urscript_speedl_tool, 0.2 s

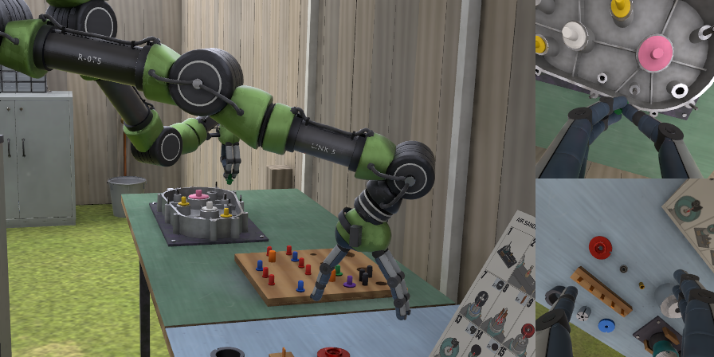R 160 434 1145, 0 100 -1, 90 0 -44, 126, tips 0 -75 146, 12 74 147, -12 74 147. L -105 432 2173, 3 100 -9, -40 9 91, 0, tips 0 5 145, 12 -5 146, -12 -11 147. Base. Camera 567, 1 20 98, 100 -3 0

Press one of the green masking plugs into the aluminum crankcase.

speedl(in_tool([0.000, 0.000, 0.000, 0.00, 0.00, 0.00]), a=5) # right
rq_move(0) # right
set_thumb([0.000, 0.000, 0.000]) # right
set_index([0.000, 0.000, 0.000]) # right
set_middle([0.000, 0.000, 0.000]) # right
speedl(in_tool([0.009, 0.175, -0.004, 0.00, -0.04, -0.41]), a=5) # left
rq_move(255) # left
set_thumb([0.000, 0.000, 0.000]) # left
set_index([0.000, 0.000, 0.000]) # left
set_middle([0.000, 0.000, 0.000]) # left
set_base([0.000, 0.000, 0.00])
